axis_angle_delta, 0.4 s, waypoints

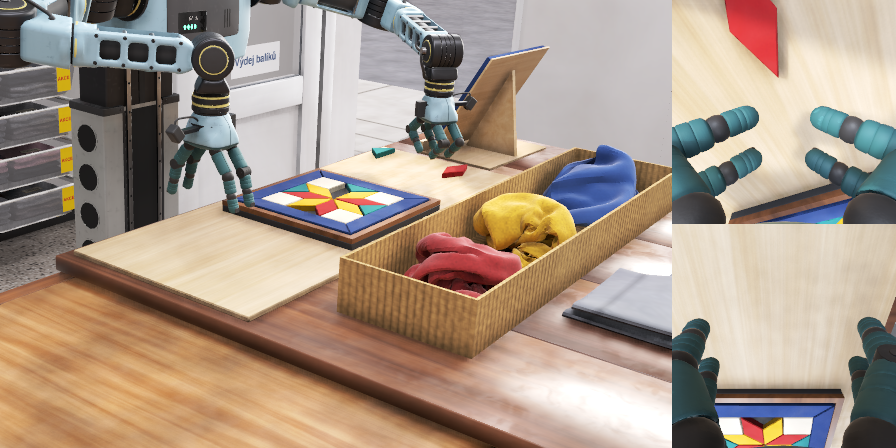R 395 -276 101, 0 0 -100, -100 -2 0, 112, tips 19 -66 131, 19 66 131, -19 66 131, -19 -66 131. L 464 309 56, 0 0 -100, 90 -44 0, 33, tips 19 25 110, 19 -24 109, -19 -24 109, -19 24 109. Base. Camera 1428 -1368 594, -55 77 -34, 80 60 5

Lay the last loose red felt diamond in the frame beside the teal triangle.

right position: 0.0 0.0 0.0; thumb: 0.0 0.0 0.0; index: 0.0 0.0 0.0; middle: 0.0 0.0 0.0; ring: 0.0 0.0 0.0
left position: 1.1 7.9 -2.3; rotation: 0.00 0.00 1.00 23.0; gripper: 3.3; thumb: 0.0 0.0 0.0; index: 0.0 0.0 0.0; middle: 0.0 0.0 0.0; ring: 0.0 -0.1 0.0
base: 0.0 0.0 0.0
